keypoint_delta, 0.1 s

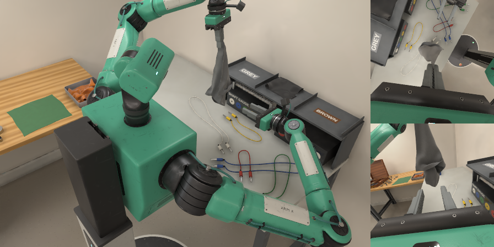R 256 777 1028, -67 7 74, 74 3 67, 39. L 134 558 1152, 14 99 -10, -58 0 -81, 2. Base. Camera 1891, 0 64 77, 100 0 0

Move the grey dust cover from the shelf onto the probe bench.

R496495500503499504504499502 L496500497509500508499500503 B500500500
